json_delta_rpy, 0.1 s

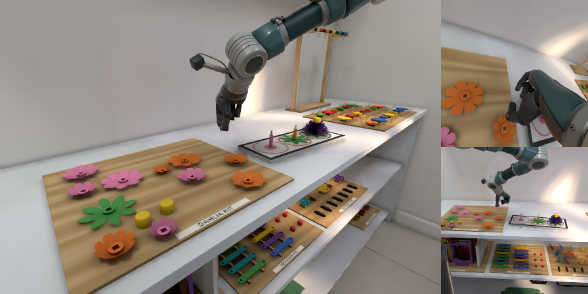R 455 -348 84, 9 9 -99, 70 -72 -1, 17, tips 17 25 107, 17 69 108, 6 44 75, -10 41 66, -21 39 59. Base. Camera 100 158 261, 54 -77 -35, -82 -57 -2

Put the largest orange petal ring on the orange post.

{"arm": {"position": {"x": 8.5, "y": 14.5, "z": -5.0}, "rotation": {"roll": -0.3, "pitch": 0.1, "yaw": 1.5}}}
